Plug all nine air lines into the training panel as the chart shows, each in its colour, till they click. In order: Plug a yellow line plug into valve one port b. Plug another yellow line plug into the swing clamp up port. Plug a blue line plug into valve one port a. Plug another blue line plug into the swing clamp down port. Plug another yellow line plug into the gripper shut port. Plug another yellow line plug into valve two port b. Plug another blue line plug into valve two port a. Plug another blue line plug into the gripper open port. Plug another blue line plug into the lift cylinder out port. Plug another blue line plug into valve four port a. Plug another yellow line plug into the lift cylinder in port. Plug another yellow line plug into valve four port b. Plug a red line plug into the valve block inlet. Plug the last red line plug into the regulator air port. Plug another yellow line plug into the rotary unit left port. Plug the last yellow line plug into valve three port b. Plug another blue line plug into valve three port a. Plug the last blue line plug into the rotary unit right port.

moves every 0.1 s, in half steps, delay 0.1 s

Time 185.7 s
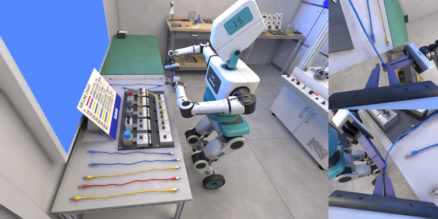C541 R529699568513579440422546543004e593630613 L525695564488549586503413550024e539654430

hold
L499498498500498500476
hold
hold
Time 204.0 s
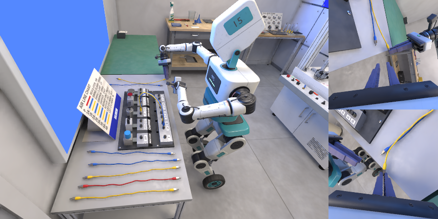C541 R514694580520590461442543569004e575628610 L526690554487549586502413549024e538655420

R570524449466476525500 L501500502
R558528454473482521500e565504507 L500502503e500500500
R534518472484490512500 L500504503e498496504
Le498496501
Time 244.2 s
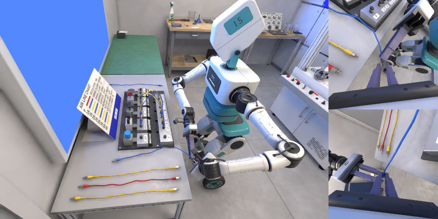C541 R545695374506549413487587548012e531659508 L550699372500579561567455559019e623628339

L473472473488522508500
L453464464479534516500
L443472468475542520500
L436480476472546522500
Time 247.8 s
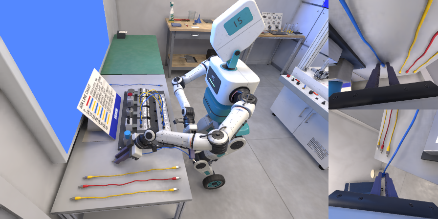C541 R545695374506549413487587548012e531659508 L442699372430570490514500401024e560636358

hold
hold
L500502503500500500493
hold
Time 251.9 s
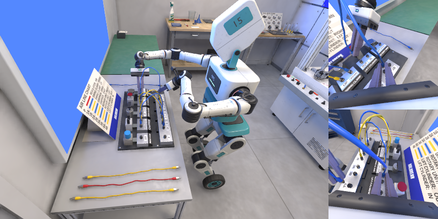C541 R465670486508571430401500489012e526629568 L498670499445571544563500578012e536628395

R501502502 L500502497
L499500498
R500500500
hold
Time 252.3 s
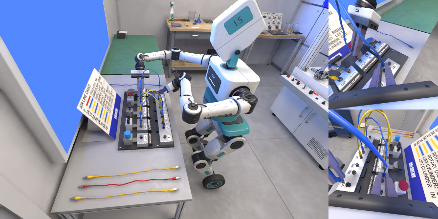C541 R464673486508571430401500489012e526630568 L498674500445571544563500578012e536629394

R499510498 L499508498
R496530498 L497526500
R496538498 L497536500
R497530500 L497528500
R498520501 L500520500
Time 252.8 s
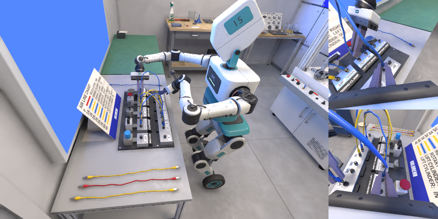C541 R464677486508571430401500489012e526632567 L498677499445571544563500578012e536632394

R500520500 L502518499
R500518500 L500518500
hold
R500510500
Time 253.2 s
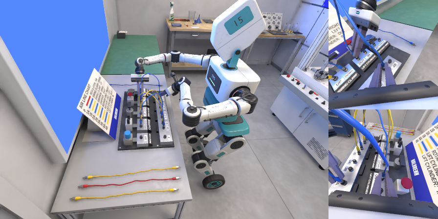C541 R464681486508570429401500489011e526634567 L498681499444570544563501578012e536634394

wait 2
R500518500 L500518500
R500528500 L500528500
R500534500 L500536500
R500538500 L502540499
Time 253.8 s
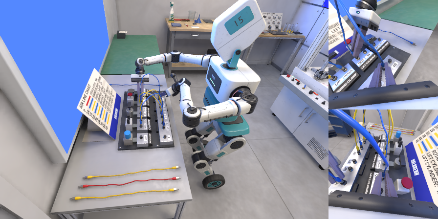C541 R464682486507570429401499489011e526634567 L498682500443569545563501578012e536635394

R500532500 L502532499
hold
hold
hold
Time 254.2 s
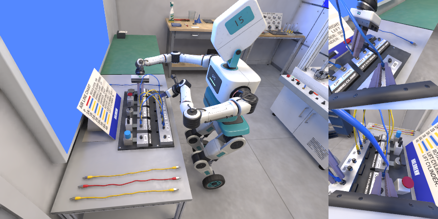C541 R464683486507569428401499489011e526635567 L498683500442568546563501578012e537637394

R500514500 L502514499
R500500500 L502502499
R500496500 L502498499
hold
hold
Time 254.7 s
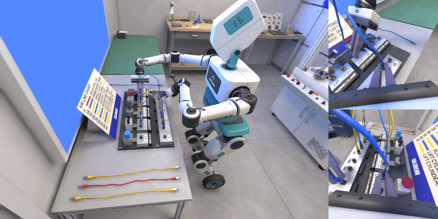C541 R464683486508571430401500489011e526634567 L498683500445570545563500578012e536636394

hold
R500496500500500500513 L502498499500500500513
hold
hold
hold
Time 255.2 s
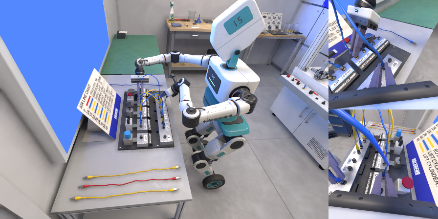C541 R464683486508571430401500489011e526634567 L498683500445570545563500578012e536636394

hold
hold
R497488521 L514486488499500498492e501482489
R495462555 L542460466
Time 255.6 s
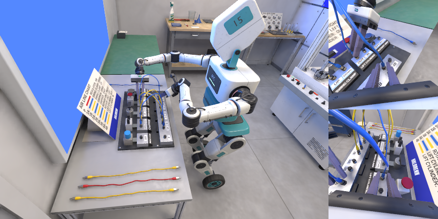C541 R464682486508571430401500489024e526634567 L498683499445571544563500578025e536636394

R493430573499506498500 L553452451499498496500
R494406569500516494500 L547464448498496491500
R498392558502524490500e523444538 L533482447494494487500
R506384546501528492500e530442543 L524494442493494483500
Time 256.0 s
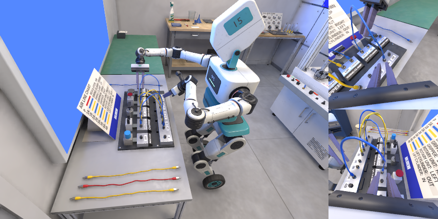C541 R462668499505571429400502495024e529628574 L507675490446572543562499579017e539629386

R515380532499532493500e535446546 L520502435493494480500
R526378517498534494500 L519506425491492478500
R543386497496534495500 L519512409487488474500
R561402473495534497500 L520512392485484471500
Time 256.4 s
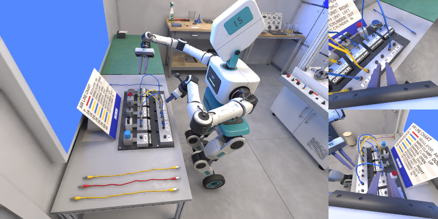C541 R467639507489570430403508522024e537616584 L513675473457583535556494583017e544626376

R574428448493532495500 L519512382485482471500e546482438
R584460426491528492500 L520510381486482472500
R588492412489522491500 L517510386487480474500
R585516406489516488500e508488503 L514508395489480478500
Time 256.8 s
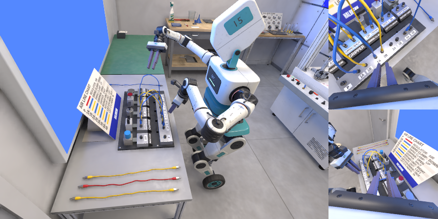C541 R483626494476567430411513543024e546611592 L517677448472593522543492590017e554623363

R581530405491512487500e498486494 L513508400490482482500
R577540403490510485500e486484481 L513506406490482485500
R573546404490508482500e476486473 L511506410490484485500
R570552407491508481500 L513506414491484487500
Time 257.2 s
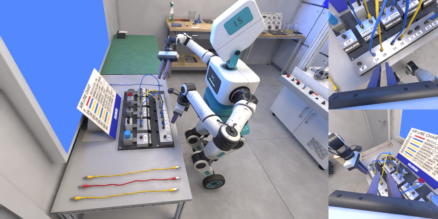C541 R501633473475565428417524550024e545607591 L520678427482598512529494595017e565623353

R567556406490508480500 L512506417492484488500
R566558405489508478500 L512506417494484490500
R563560408489508475500 L511506418495484491500
R561562406490508474500 L511506418495484491500
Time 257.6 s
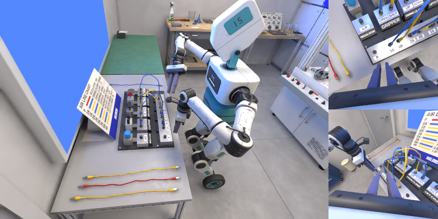C541 R516645453481563425425540553024e537604580 L523680409489599506517496598017e575624347

R558564406489508472500 L511506418495486491500
R556568406488508468500e450534413 L512506417496486493500
R553568406487510464500e452560412 L511508418496484495500
R550568405485510462500e457584415 L511510416495484494500
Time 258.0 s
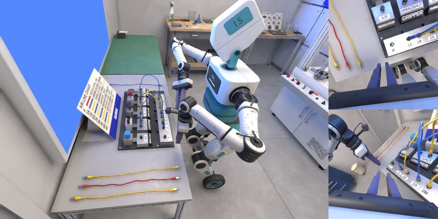C541 R529659432490560421440560553024e526607562 L525681391495600503506498600017e585625343

R549568404486512459500e467604414 L511512413498484494500
R546568404486514454500e481620415 L513516412499484496500e529506493
R538564407487516452500e495620425 L512524417499484496500e540502491
R528554417489516457500e507608435 L510530430497486497500
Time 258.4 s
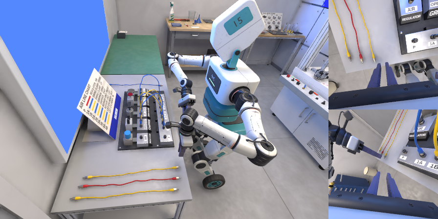C541 R540674411502553415468581550024e519628543 L528684372499600501494499600017e595627340

R516540443492512470500 L507526454499492498500
R503518473495506486500 L504514480499496498500
R496504495499502496500
hold
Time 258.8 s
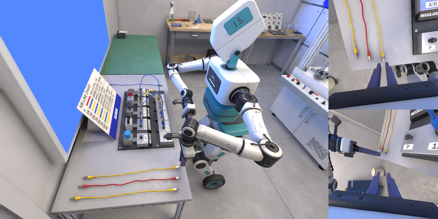C541 R544680401506548413487587547024e521644533 L529689364500600500488500599017e600627339

hold
L498524501500498500500
L498550504500496500500
L500560503500496500500
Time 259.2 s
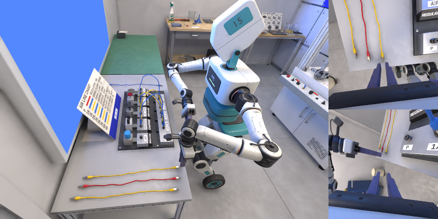C541 R543680401506549413487587547024e521644533 L529690364500600500487500599017e600628339

L501550502501498502484
L500530500
hold
L500500500
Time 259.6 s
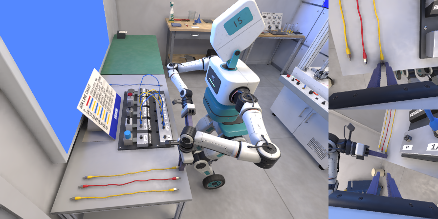C541 R543680401506549413487587548024e521644533 L529701364500600500485500599017e600629339

hold
hold
L503498500500502500500
R502504496 L520486504507512499500
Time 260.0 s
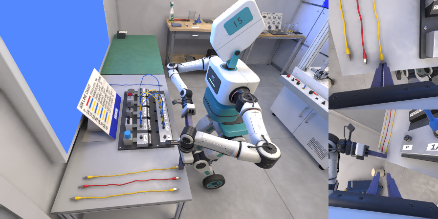C541 R543680401506549413487587548024e521644533 L529701364500600500485500599005e600629339

R505506490 L535476506517524498500
R508510485 L529482506527534497500
R508514482 L512492505533540498500
R506518479 L501498502537542500500
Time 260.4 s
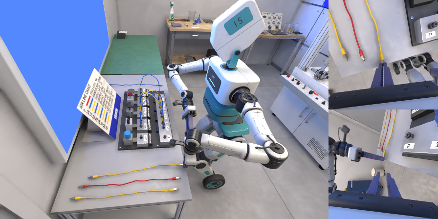C541 R544682399506549413487587548024e521646531 L535697365502599515505485599005e606629338

R506518476 L498498501538542504500
R506518473 L505496503536540511500
R503518473e506508473 L518498505536538516500
R499516469e506504471 L539500508534538523500
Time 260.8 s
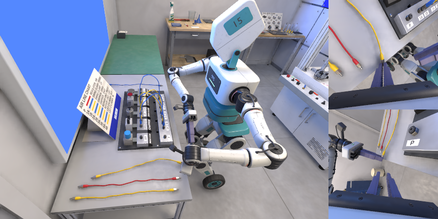C541 R545686393506549413487587548024e523649526 L536697366506591541536460584005e606629338

R497514466e506502468 L556504512532536528500
R495512467e508502466 L562510522527530527500
R492510470e506498471 L556516530520524523500
R496506480 L534510521512514514500
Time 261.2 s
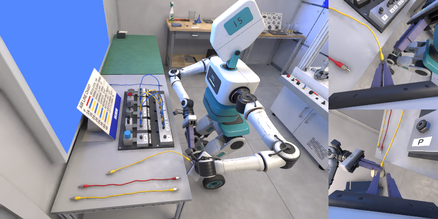C541 R545689387506549413487587548024e524650519 L546698369502582557560453565005e618628339

L511504506
L501500502
hold
hold
